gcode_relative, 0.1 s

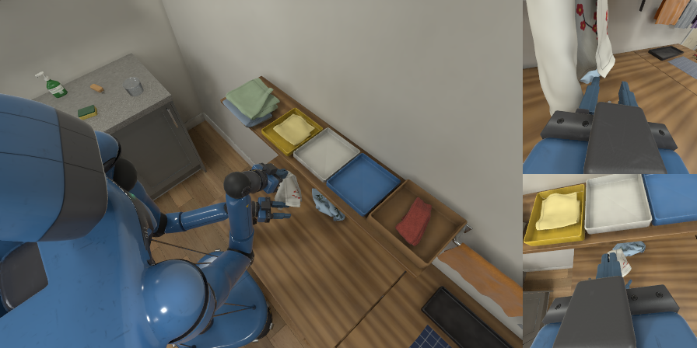R 508 -26 389, 78 5 -62, 7 -100 1, 2. L 501 -56 145, 78 -59 -22, -60 -80 0, 38. Base. Camera 205 -392 1138, 28 47 -84, 78 -62 -9

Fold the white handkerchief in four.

T1 G91 G1 X0.0 Y0.0 Z0.0 A0.0 B0.0 C0.0 S0.0
